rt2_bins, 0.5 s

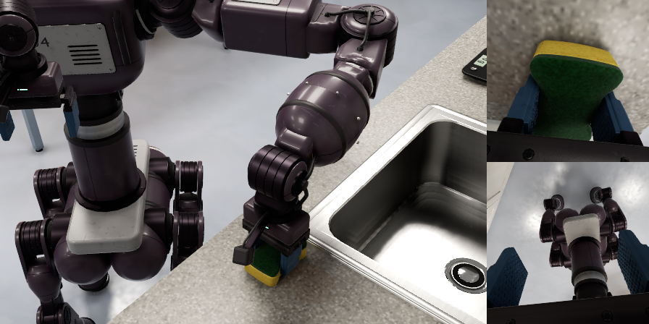R 459 19 1110, 0 0 -100, 0 -100 0, 94. L 599 385 930, 0 0 -100, -71 -71 0, 51. Camera 1215 300 1633, -77 5 -63, 7 100 -1

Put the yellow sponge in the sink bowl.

0 128 128 128 128 128 128 0 118 118 129 128 128 128 123
